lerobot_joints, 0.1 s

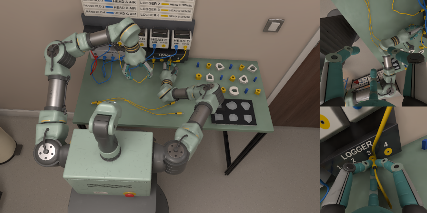R joints 84 32 -123 96 11 -87 -65, 705 -217 929, 99 -9 -13, -16 -57 -81, 6, tips 0 -11 146, 11 6 146, -9 5 146. L joints 110 7 -74 87 -112 122 44, 436 -68 1170, 0 -18 -98, 100 0 0, 74, tips 0 45 146, 39 -23 147, -39 -23 146. Torso joints 352. Base. Camera -284 -134 2035, 53 -3 -85, 2 -100 5
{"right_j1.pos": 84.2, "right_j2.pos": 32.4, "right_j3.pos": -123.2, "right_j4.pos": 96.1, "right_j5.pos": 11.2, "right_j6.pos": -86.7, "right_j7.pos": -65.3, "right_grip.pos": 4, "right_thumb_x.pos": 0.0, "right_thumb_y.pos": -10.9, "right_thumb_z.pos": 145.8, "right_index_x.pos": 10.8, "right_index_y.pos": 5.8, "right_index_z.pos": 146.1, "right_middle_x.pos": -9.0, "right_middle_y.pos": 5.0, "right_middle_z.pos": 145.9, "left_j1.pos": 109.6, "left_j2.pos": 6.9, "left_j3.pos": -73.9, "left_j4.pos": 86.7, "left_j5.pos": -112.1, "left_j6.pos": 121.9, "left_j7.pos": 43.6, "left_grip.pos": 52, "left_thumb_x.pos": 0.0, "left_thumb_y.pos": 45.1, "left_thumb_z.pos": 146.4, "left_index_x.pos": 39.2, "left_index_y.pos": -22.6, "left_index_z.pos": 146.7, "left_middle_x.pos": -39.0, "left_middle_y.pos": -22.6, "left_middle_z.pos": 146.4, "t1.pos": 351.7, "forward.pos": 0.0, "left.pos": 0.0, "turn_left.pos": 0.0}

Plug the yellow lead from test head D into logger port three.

{"right_j1.pos": 84.5, "right_j2.pos": 31.1, "right_j3.pos": -123.5, "right_j4.pos": 92.5, "right_j5.pos": 10.8, "right_j6.pos": -83.5, "right_j7.pos": -65.6, "right_grip.pos": 12, "right_thumb_x.pos": 0.0, "right_thumb_y.pos": 11.1, "right_thumb_z.pos": 131.8, "right_index_x.pos": -17.2, "right_index_y.pos": -10.2, "right_index_z.pos": 124.1, "right_middle_x.pos": 19.0, "right_middle_y.pos": -11.0, "right_middle_z.pos": 123.9, "left_j1.pos": 109.6, "left_j2.pos": 6.9, "left_j3.pos": -74.0, "left_j4.pos": 86.5, "left_j5.pos": -112.1, "left_j6.pos": 121.9, "left_j7.pos": 43.4, "left_grip.pos": 53, "left_thumb_x.pos": 0.0, "left_thumb_y.pos": 45.2, "left_thumb_z.pos": 146.4, "left_index_x.pos": 39.1, "left_index_y.pos": -22.4, "left_index_z.pos": 147.1, "left_middle_x.pos": -40.0, "left_middle_y.pos": -22.8, "left_middle_z.pos": 146.8, "t1.pos": 351.7, "forward.pos": 0.2, "left.pos": 0.0, "turn_left.pos": 0.0}
